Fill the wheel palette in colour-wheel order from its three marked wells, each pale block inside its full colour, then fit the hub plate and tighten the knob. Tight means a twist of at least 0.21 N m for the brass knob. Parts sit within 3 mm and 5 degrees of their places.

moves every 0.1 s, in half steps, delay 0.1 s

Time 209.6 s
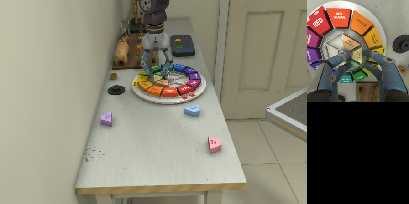C532 R497621497500600500400500496028t518478647i518522647m482522646r482477647e544488454

hold
hold
hold
R500494500t500498500i500502500m500501500r500499500
R498486500t500495500i500505500m500504500r500495500
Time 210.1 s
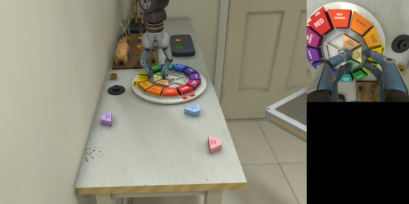C532 R497621497500600500400500496028t518478647i518522647m482523646r482478647e544488454

R496478494t500492500i500508500m500508500r500492500
R489478483t500490500i500510500m500510500r500490500
R481486463t500489500i500511500m500511500r500489500
R471496446500498500500t500489500i500512500m500512500r500488500
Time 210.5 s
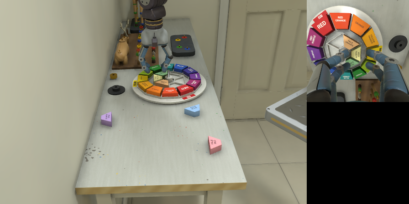C532 R496617494500600500400500496046t518468647i518531647m482531646r482469647e544485451

R462500427t500489500i500512500m500512500r500488500
R453500416500496500500t500489500i500512500m500512500r500488500
R450500410t500489500i500512500m500512500r500488500
R451500412500496500500t500489500i500512500m500512500r500488500
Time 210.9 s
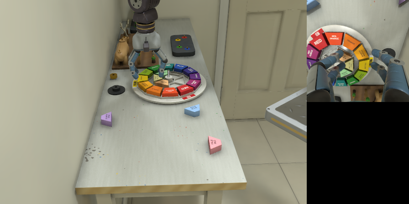C532 R487617479500600500400500494075t518454647i518545647m482545647r482455647e538483442

R449500412t500489500i500511500m500512500r500489500
R448502410500496500500t500491500i500509500m500509500r500491500
R450502408
R450500410500496500500
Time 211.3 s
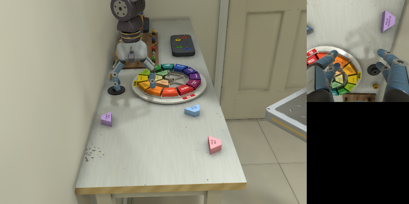C532 R477617460500600500400500492101t519441647i518558647m482558647r482442647e532483430

R455504417
R462508431498498500500m500501500
R474518450498498500500
R483528467
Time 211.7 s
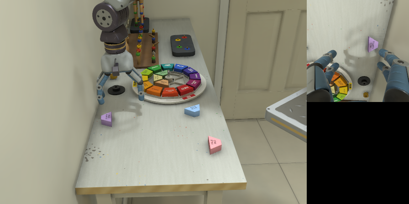C532 R468618444500600500400500490103t519440647i518559647m482560647r482441647e527485422

R493536483
R498536494
R500528500
R500518502
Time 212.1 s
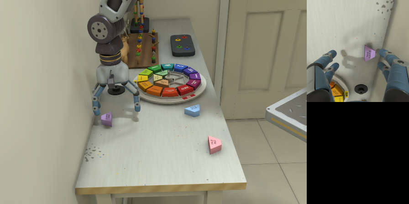C532 R467625441500600500401500490103t519440647i518559647m482560647r482441647e524490421

hold
hold
hold
R500502500
hold
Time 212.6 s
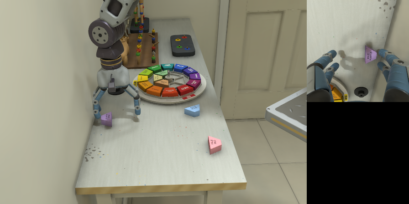C532 R467626441500600500401500490103t519440647i518559647m482560647r482441647e523491422

hold
hold
R498504500
R496508498
R496514498
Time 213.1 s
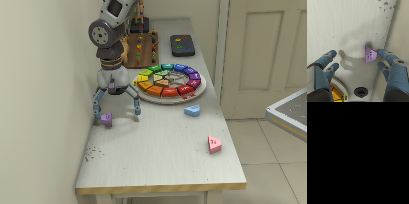C532 R466627441500600500401500490103t519440647i518559647m482560647r482441647e523492422

R496516500
R496518500
R498518500
R500514500
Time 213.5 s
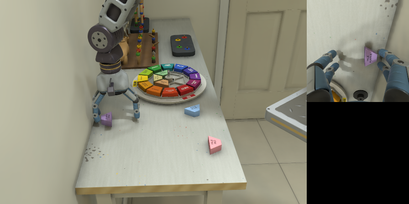C532 R466631441500600500401500490103t519440647i518559647m482560647r482441647e521494422

R502510502
hold
R500502500
hold
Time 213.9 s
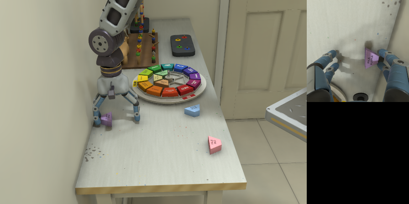C532 R466632441500600500401500490103t519440647i518559647m482560647r482441647e521495422

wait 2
Rt500504500i500499500m500497500r500502500
Rt500507500i500495500m500494500r500506500
Rt500510500i500492500m500491500r500509500
Rt500509500i500490500m500489500r500511500
Rt500507500i500490500m500489500r500511500
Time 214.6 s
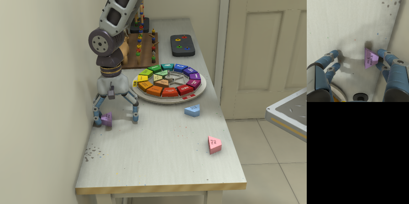C532 R466632441500600500401500490089t519449647i518554647m482553647r482447647e521495422

Ri500490500m500488500r500511500
Rt500504500i500490500m500488500r500511500
Rt500505500i500489500m500488500r500511500
Rt500507500i500489500m500488500r500511500
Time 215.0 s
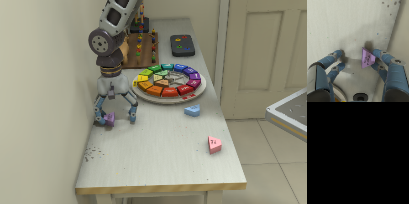C532 R466632441500600500401500490071t518455647i518542647m482539647r482461647e521495422

Rt500508500i500488500m500488500r500512500
Rt500509500i500488500m500488500r500512500
Rt500510499i500488499m500488499r500512499
Rt500510499i500488499m500489499r500511499
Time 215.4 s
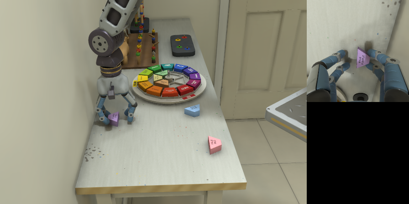C532 R466632441500600500401500490047t518465647i518528647m482525647r482475647e521495422

Rt500511500i500493500m500495500r500506500
Rt500511500i500494500m500496500r500505500
Rt500508500i500498500m500499500r500501500
Rt500500499i500494498m500495498r500506498
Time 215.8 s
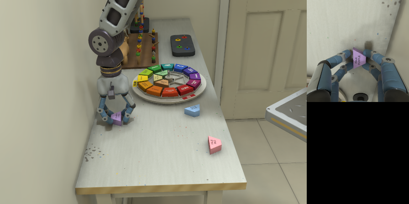C532 R466632441500600500401500490025t518479647i518520647m482518647r482481647e521495422

Rt500501498i500489496m500490496r500511496
Ri500488495m500489496r500512495
Rt500501499i500492497m500493498r500509497
Ri500494498m500495499
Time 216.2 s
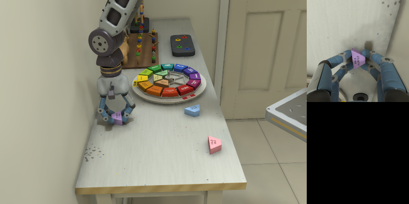C532 R466632441500600500401500490022t518479645i518517646m482514645r482482646e521495422

hold
hold
R500502500m500495498
hold
